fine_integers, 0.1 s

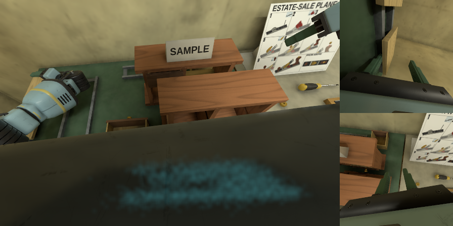R 426 -403 304, 48 7 -87, 31 -94 10, 36. L 612 513 57, 32 92 -21, 7 20 98, 72. Base. Head -8 62. Camera 126 -9 530, 46 -6 -89, -13 -99 0
42629,-40266,30389,29774,5223,7893,3560,61166,51280,5720,3747,22640,18233,7162,0,0,0,-1344,10908

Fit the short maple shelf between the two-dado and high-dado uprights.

42616,-40266,30376,29774,5223,7890,3560,61170,51280,5716,3752,22646,18228,3162,-4,-7,-1,-1327,10904
